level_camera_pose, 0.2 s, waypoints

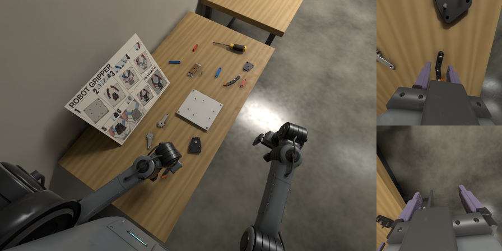R 348 766 171, 0 100 0, 85 0 -53, 94. L -71 790 108, 0 100 0, 63 0 -78, 42. Base. Camera 835, 0 94 34, 100 0 0
R587691293500600500585500447094 L482698277500600500563500422042 B500500500

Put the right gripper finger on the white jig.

L482701277500600500562500421028
